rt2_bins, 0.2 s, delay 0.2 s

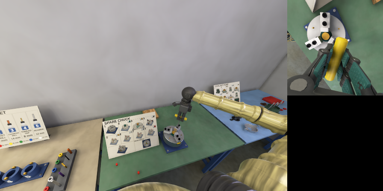R 501 -516 256, 0 1 -100, 60 -80 -1, 20. Base. Camera 132 -36 833, 76 -33 -57, -40 -92 0

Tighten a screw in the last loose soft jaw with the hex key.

0 128 128 128 128 129 48 255 128 128 128
